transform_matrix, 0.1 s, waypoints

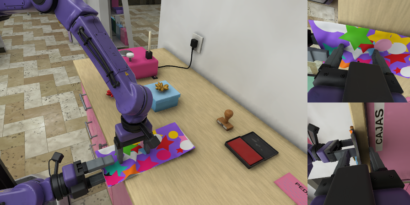R 560 56 -1, 71 71 0, 0 0 -100, 55. L 611 118 13, 0 0 -100, 71 71 0, 80. Camera 759 -252 517, -20 77 -60, 95 30 7
right matrix: 0.709 -0.004 0.706 0.560 -0.706 0.000 0.709 0.056 -0.003 -1.000 -0.003 -0.001; gripper: 0.055
left matrix: -0.708 0.706 0.001 0.611 0.706 0.708 0.000 0.118 -0.001 0.001 -1.000 0.013; gripper: 0.080

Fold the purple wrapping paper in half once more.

right matrix: 0.710 0.000 0.705 0.560 -0.705 0.008 0.710 0.056 -0.005 -1.000 0.005 -0.001; gripper: 0.015
